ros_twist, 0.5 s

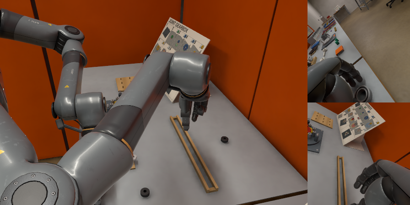R 540 -279 163, -1 0 -100, 79 61 0, 30, tips 16 23 124, 26 70 124, 6 70 124, -13 40 66. L 262 -248 21, -1 -2 -100, 34 94 -3, 52, tips 17 -13 123, 27 -81 125, 6 -81 124, -13 -40 67. Base. Camera 170 -708 559, 44 73 -52, 86 -51 0

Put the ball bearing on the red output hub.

right_twist: {linear: {x: 0.000, y: 0.000, z: 0.000}, angular: {x: 0.00, y: 0.00, z: 0.00}}
right_gripper: {position: 0.030}
right_thumb: {thumb_x: 0.000, thumb_y: 0.000, thumb_z: 0.000}
right_index: {index_x: 0.000, index_y: 0.000, index_z: 0.000}
right_middle: {middle_x: 0.000, middle_y: 0.000, middle_z: 0.000}
right_ring: {ring_x: 0.000, ring_y: 0.000, ring_z: 0.000}
left_twist: {linear: {x: 0.002, y: 0.001, z: 0.030}, angular: {x: 0.00, y: 0.00, z: 0.00}}
left_gripper: {position: 0.052}
left_thumb: {thumb_x: 0.000, thumb_y: 0.000, thumb_z: 0.000}
left_index: {index_x: 0.000, index_y: 0.000, index_z: 0.000}
left_middle: {middle_x: 0.000, middle_y: 0.000, middle_z: 0.000}
left_ring: {ring_x: 0.000, ring_y: 0.000, ring_z: 0.000}
cmd_vel: {linear: {x: 0.000, y: 0.000}, angular: {z: 0.000}}
